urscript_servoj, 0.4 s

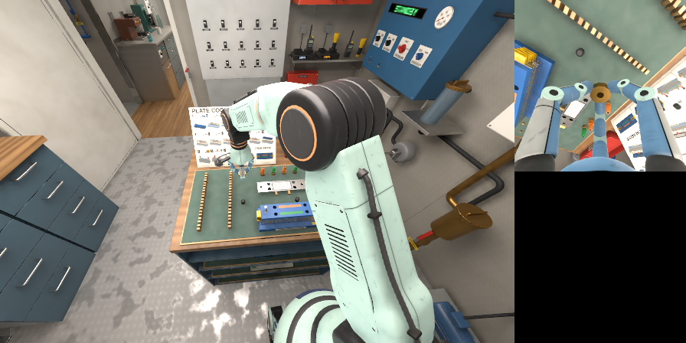R joints -24 34 85 -2 57 21, 515 230 143, 0 0 -100, 100 7 0, 25, tips 0 -21 146, 18 11 146, -18 10 146. Torso joints 321. Base. Head -5 49. Camera 46 204 680, 66 -5 -75, -8 -100 0
servoj([-0.4217, 0.5958, 1.4885, -0.0345, 0.9958, 0.3715])
rq_move(210)
set_thumb([0.000, -0.021, 0.146])
set_index([0.018, 0.011, 0.146])
set_middle([-0.018, 0.010, 0.146])
set_torso([0.321])
set_base([0.000, 0.000, 0.0000])
set_head([-0.0797, 0.8490])

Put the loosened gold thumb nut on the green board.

servoj([-0.4164, 0.7015, 1.5345, -0.0344, 0.8363, 0.4229])
rq_move(236)
set_thumb([0.000, -0.006, 0.139])
set_index([-0.002, 0.000, 0.135])
set_middle([0.002, -0.001, 0.135])
